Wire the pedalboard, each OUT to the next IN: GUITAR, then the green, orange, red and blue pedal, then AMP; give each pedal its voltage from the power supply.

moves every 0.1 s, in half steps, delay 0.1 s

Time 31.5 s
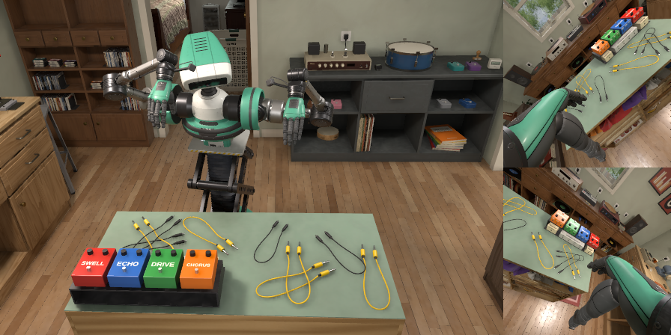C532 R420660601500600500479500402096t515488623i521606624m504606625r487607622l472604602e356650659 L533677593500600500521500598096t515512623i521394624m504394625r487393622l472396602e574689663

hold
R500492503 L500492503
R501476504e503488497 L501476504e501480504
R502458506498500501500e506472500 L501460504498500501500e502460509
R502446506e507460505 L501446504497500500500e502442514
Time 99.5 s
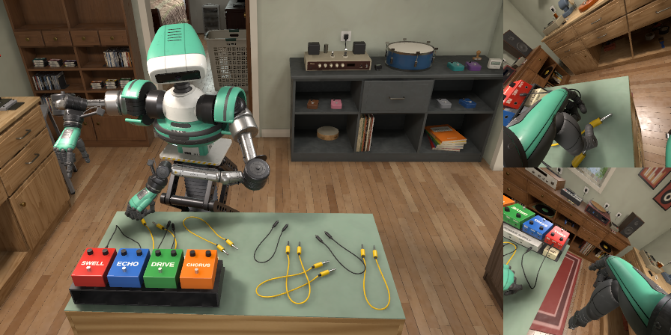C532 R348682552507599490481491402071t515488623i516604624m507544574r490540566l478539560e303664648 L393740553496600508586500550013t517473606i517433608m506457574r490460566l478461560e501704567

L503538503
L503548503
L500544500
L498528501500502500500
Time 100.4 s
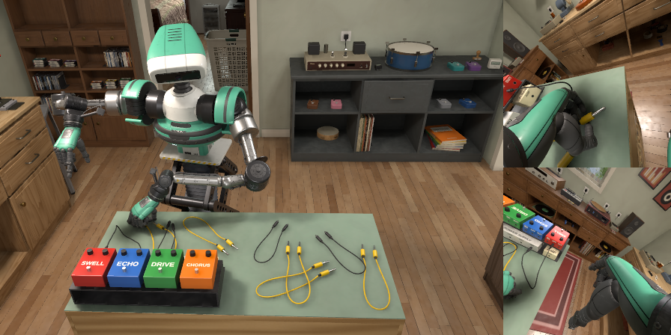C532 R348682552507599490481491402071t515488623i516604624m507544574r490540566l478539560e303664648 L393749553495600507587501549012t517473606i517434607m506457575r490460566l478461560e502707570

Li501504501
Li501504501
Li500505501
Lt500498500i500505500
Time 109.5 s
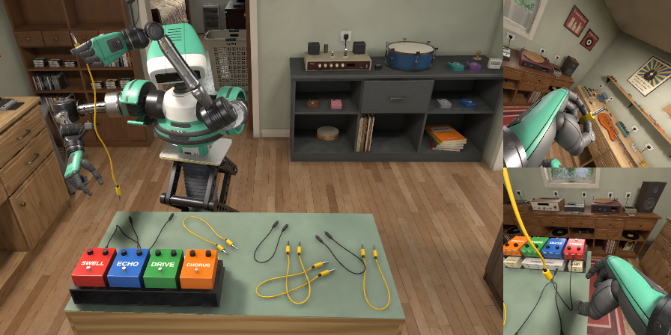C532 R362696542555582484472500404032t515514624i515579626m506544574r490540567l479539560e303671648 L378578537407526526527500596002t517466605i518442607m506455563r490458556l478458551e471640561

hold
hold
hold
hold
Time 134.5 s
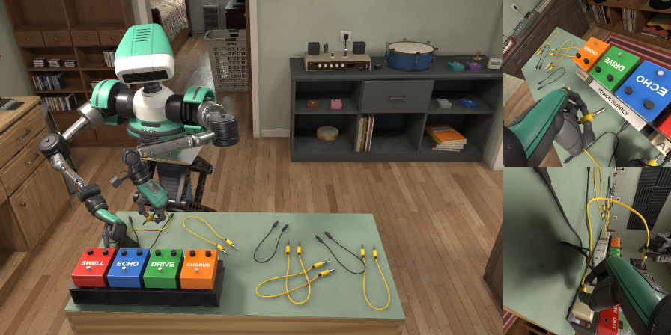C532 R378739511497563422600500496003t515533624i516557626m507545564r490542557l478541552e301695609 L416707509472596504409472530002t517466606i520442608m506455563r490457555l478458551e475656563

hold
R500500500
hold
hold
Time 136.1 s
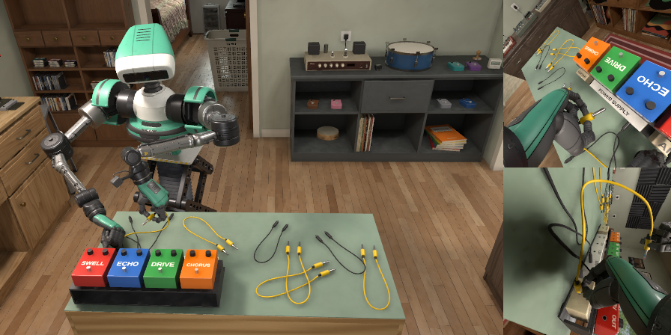C532 R379738502497562421600499496000t512545621i519550624m507545563r490543556l478542551e306692604 L416707509472596504409472530002t517466606i520442608m506455563r490457556l478458551e475656563

Rt503494504i497503501m500499511r500497510l501497509
Rt503493503i498504501m500499511l501498508
Rt503486503i498509500m499500509r500499508
Rt504476502i498513499m499500503r500500504
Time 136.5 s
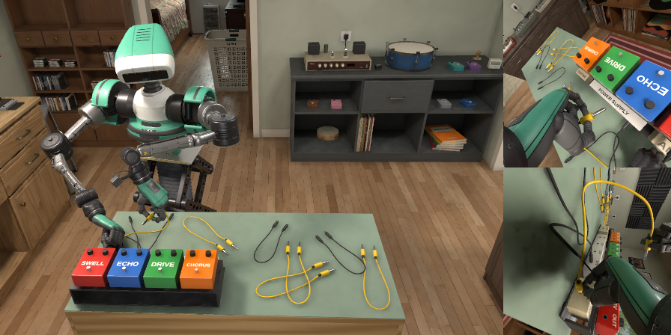C532 R378738502498561421600499496000t512546622i517556626m507544574r490540565l479539559e305692605 L416707510472596504409472530002t517466606i520442608m506455563r490457555l478458551e475656563

Rt505472503m499500500
Rt505472503i499509500m500500499
Rt503479501i499506500
Rt500494501i500503501r500501500
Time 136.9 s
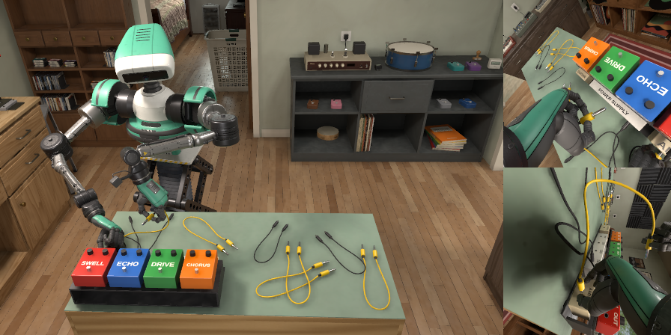C532 R377739502497562421600500496018t517522624i515566625m506544575r490540568l479539560e305692605 L415707510472596504409472530002t517466606i520442608m506455563r490457555l478458551e475656563

R500502497t498513501i500495501r500500499
R502502499t498516501i500495501
R501502502t498517499i500495500r500500499 Lt502494497
R503502503t498506498i501493498
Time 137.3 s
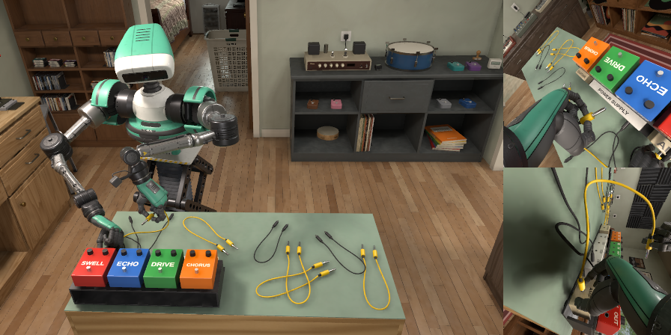C532 R377739502497562421600500496016t517523625i515564626m506544574r490540567l479539560e305692605 L415707510472596504409472530002t517466606i520442608m506455563r490457555l478458551e475656563

R502502506i500496499
R502502509t499499500i499500500
R499500508t499496501i499508501
R500500506i499509501
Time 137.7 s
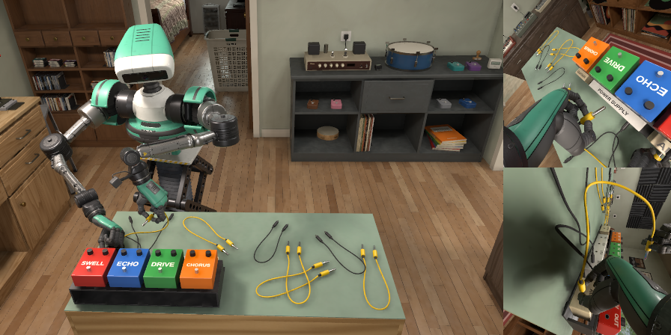C532 R378739503497562421600500496007t516529624i516559625m506544574r490540566l479539560e305692605 L416707509472596504409472530002t518466606i520443608m506455563r490457555l478458551e475656563

Rt500497500i500509500
R501500502i500507500
hold
Rm500499500
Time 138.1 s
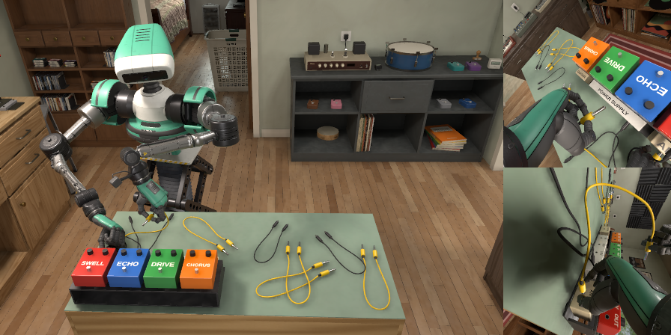C532 R378739504497562421600500496016t515525624i515569625m506544575r490540566l479539560e304692606 L415707509472596504409472530002t518466606i520443608m506455563r490457555l478458551e475656563

Ri499502500
Ri499501500m500499499
hold
R498502504498500501500i499500500
R497504515493502501500
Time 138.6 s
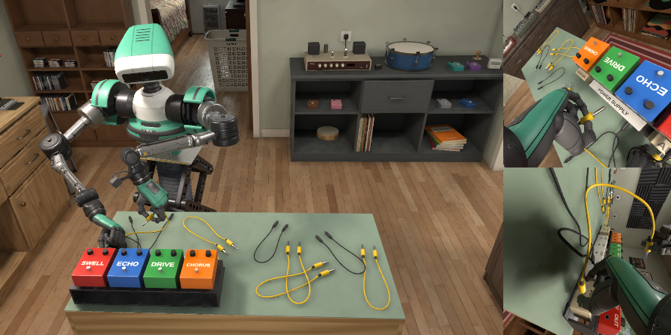C532 R378739504497562421600500496016t515525624i515570625m506543574r490540566l479539560e304692606 L416707509472596504409472530002t518466606i520443608m506455563r490457555l478458551e475656563

R498504520490502501500i500499500
R500502513493502501500e492508512
Ri500499500e498498501
Ri500499500m500501501
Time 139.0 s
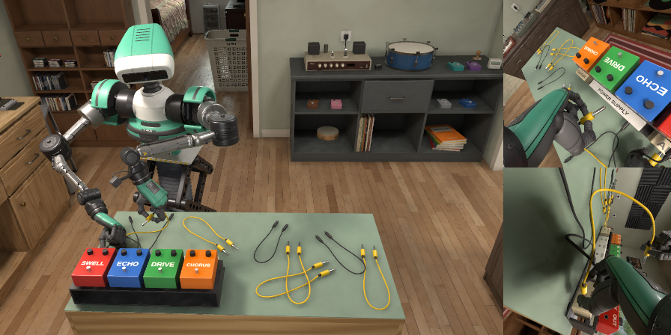C532 R377740507496558418600500495016t515525624i515569625m506543574r490540566l479539560e302695608 L415707509472596504409472530002t518466606i520443608m506455563r490457555l478458551e475656563

hold
hold
Ri500499500
hold
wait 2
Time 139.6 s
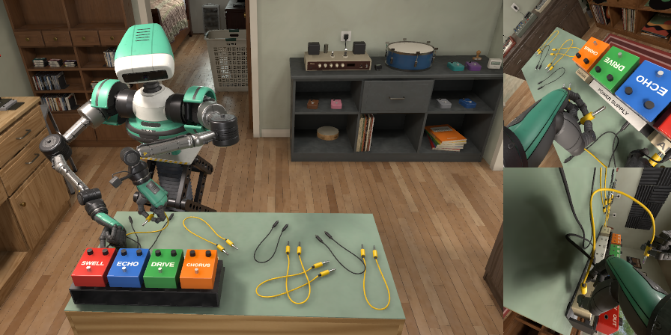C532 R377740507495558418600500494016t515525624i515568625m506544575r490540566l479539560e302695608 L416707509472596504409472530002t518466606i520443608m506455563r490457555l478458551e475656563

Ri500499500
Rt500504500i500495500
hold
Rt500504500i500495500
Rt500504500i501495500
Ri501495500
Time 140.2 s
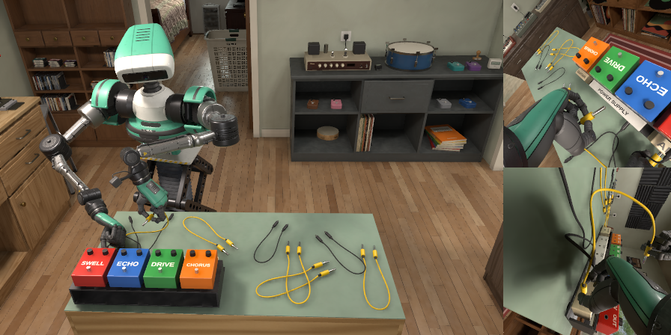C532 R377740507495558418600500495009t515530624i515563625m506544575r490540566l479539560e302695608 L416707509472596504409472530002t518466606i520443608m506455563r490457555l478458551e475656563

Rt500504500i501495500
Rt499504500i500495500
Rt500504500i499500500
Rt500504499i500494498m500500499
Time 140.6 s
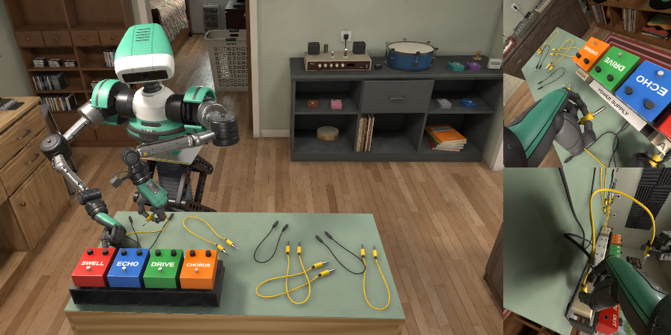C532 R377740507495558418600500495003t515533625i516559626m506544575r490540566l479539560e302695608 L416707509472596504409472530002t518466606i520443608m506455563r490457555l478458551e475656563

Rt501510497i502488496m500500497r500500497l500500498
Rt501515495i503483494
Ri503483494m500500497r500500497l501500497
Rm500500497r500500497
Rm500500497r500500497l501501498
Rm500500497r500500497l500500498
hold
Rm500500497r500501497l500500498
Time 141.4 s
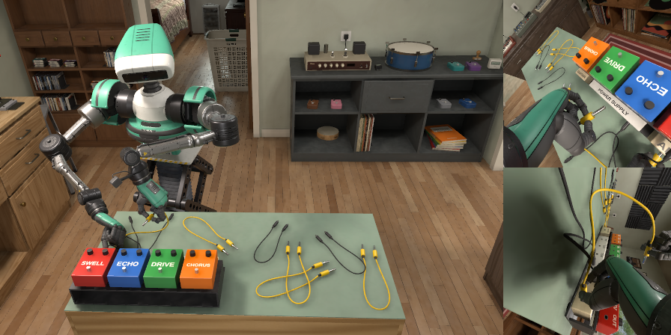C532 R377740507495558418600500495002t515534624i516557626m506544567r490540559l479539554e302695608 L416707509472596504409472530002t518466606i520443608m506455563r490457555l478458551e475656563

hold
Rm500500497r500501498l500501498 Lt500494498i500508495
hold
Rm500500497r500501498l500501498
hold
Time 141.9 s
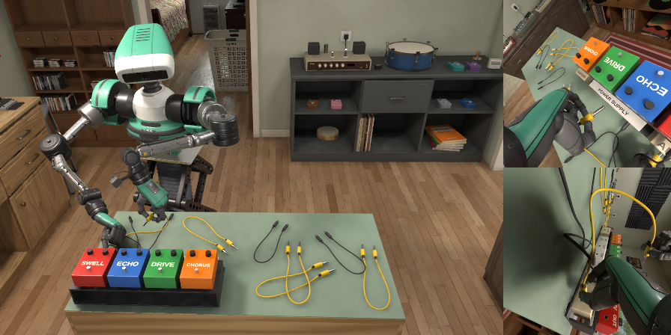C532 R377740507495558418600500495002t515534624i516557626m506544565r490541558l478540552e302695608 L416707509472596504409472530003t518466606i518443607m506455563r490457555l478458551e475656563

hold
R499498496t502517494i503482493m500501500r499502499l500501500
R499496490t502522492i504477490
R500496484i504476490
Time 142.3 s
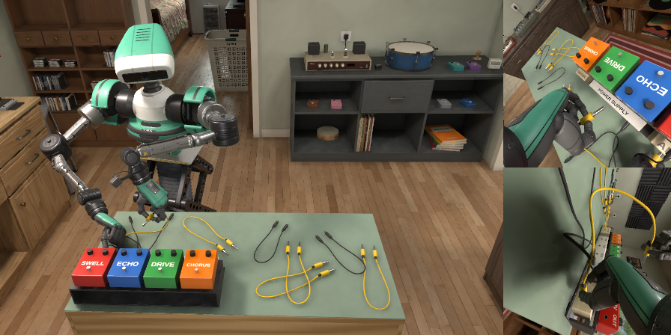C532 R377740506496558419600500495002t516534624i516557626m506545563r490543556l478542551e302694608 L416707509472596504409472530003t518467607i519443607m506455563r490457555l478458551e475656563

R499496477t502523491
R498498473
R495500470i503476489m500500499
R496498477
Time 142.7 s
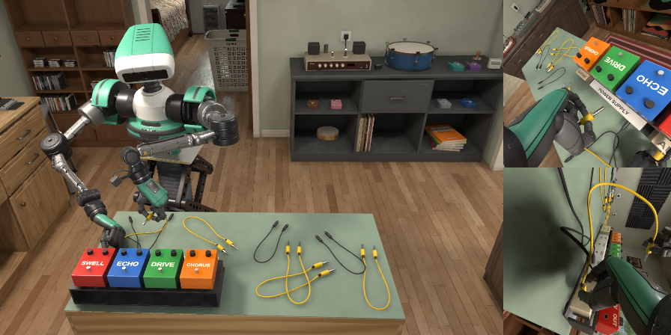C532 R378740504496558419600500495002t517534624i517557626m506545563r490543556l478542551e304693606 L416707510472596504409472530003t518467607i519443607m506455563r490457555l478458551e475656564

hold
hold
hold
R498500488t500521492i503478490m500500501r500500501 Lt501491495i502508495
Rt499513496i501488495m500498504l500499501 Li502509495
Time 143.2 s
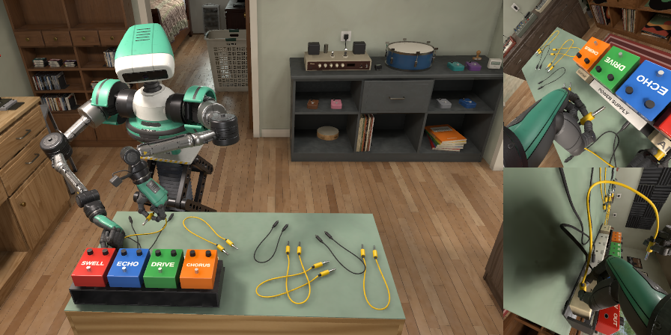C532 R377740503496558419600500495002t517534624i517557626m506545563r490543556l478542551e304692605 L416707510472596504409472530003t518466607i519443607m506455563r490457555l478458551e475656563

R499500493t498501499i499502499m500499506r500499505l501499504 Lt501489495i502510495
R499500496t498499500i498504500m500498508r500498506l501498505 Lt500490495
R500500497t498494500i499508500m500500504r500498505
R501500502t499496500i499505500m500500502r500499504
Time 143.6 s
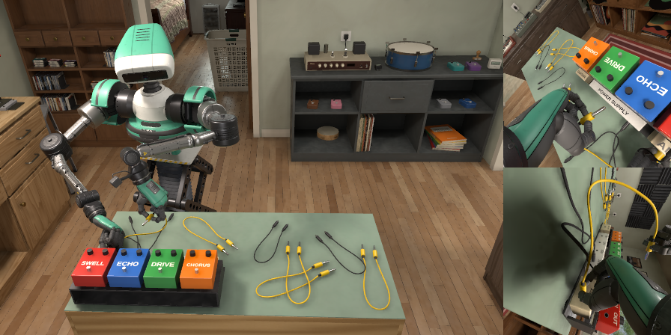C532 R377740502495558418600500494004t516533624i516560626m507543570r490541561l478540556e304692605 L416707509472596504409472530002t518466606i519443607m506455563r490457555l478458551e475656563

Rt499491500i499508500m500500502r500499505l500500502
Rt500494500i500505500m500500502r500500505
Rt500497500i500503500m500500502r500500506l500500502
R500498503m500500502
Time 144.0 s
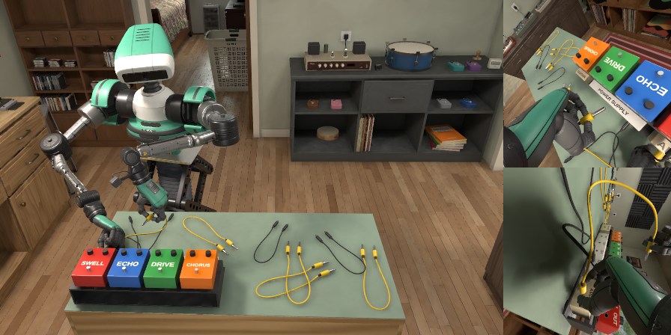C532 R377740503495558418600500495016t515525624i515568625m507543573r490540568l478540558e304692606 L415707509472596504409472530002t517466606i519443607m506455563r490457555l478458551e475656563

R500488516
R500478531l501499501
R490470547r500501498
R478466558r500501497
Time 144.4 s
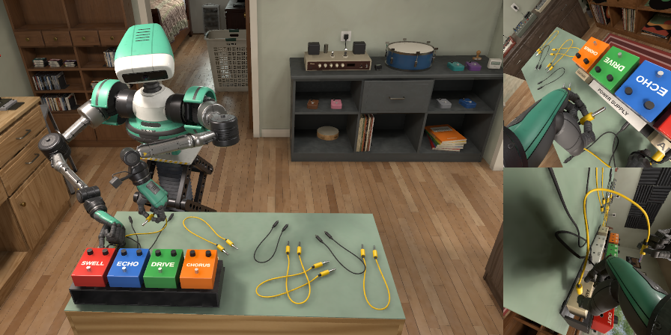C532 R377737507496558418600500495016t515525624i515568625m507543574r490540570l479539559e302693608 L416707509472596504409472530002t517466606i519443607m506455563r490457555l478458551e475656563

R473456557r500500498
R473444552r500500498
R473424536502500496500r500499498 L497500500499498498500
R473410515504500492500 L491504502499496496500
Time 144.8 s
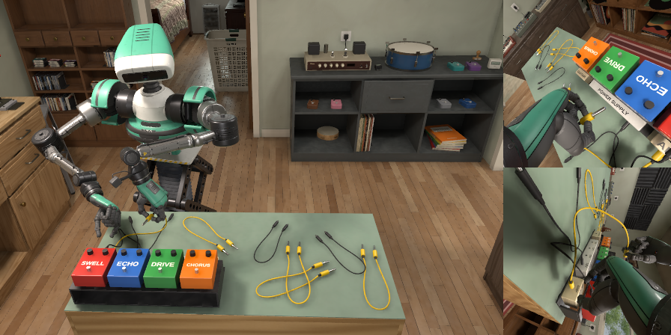C532 R371724519496558418600499494016t515525624i515568625m507543574r490541567l479539560e290689618 L415707509473596504408473530002t517466606i519443607m506455563r490457555l478458551e475656563

R456416482508500485500 L478514505498492488500
R434430451512500474500e490466501 L462522508496488483500
R422436427513500466500e505498493 L451528507495484478500e423490484
R419442420512500461500e520522480 L447532506496482477500e406482488
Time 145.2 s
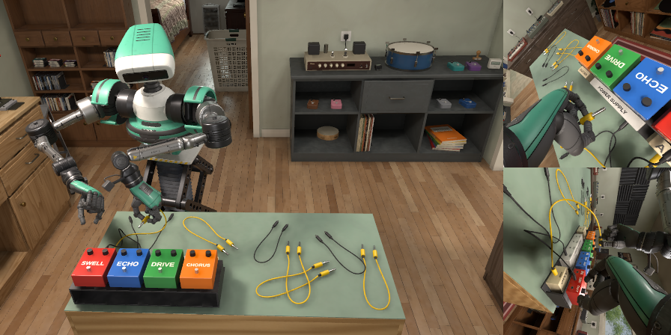C532 R361710513504563422599486494016t515525624i515568625m507543574r490540566l479539560e287682619 L410711510481598500405482524002t517466606i519443607m506455563r490457555l478458551e469656561

R420452418510500460500e534530469 L447540503498482476500e394486493
R427464420507500462500e544526460 L449550499499482477500e389500500
R451490436505500475500 L466558487498488486500e411518500
R475518455501500489500 L482560476499494493500
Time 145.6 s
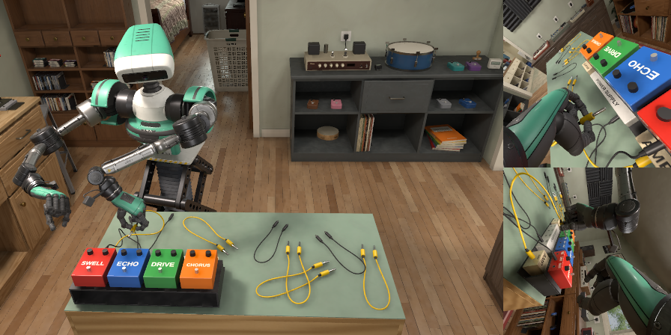C532 R345701495523565427591459492016t515525624i515568625m507543574r490540566l479539560e296688611 L399722509499600498401500511002t517466606i519443607m506455563r490457555l478458551e443656560

R493528470 L495546470
R500524482 L499524472
R499514493 L500508482
L500502494
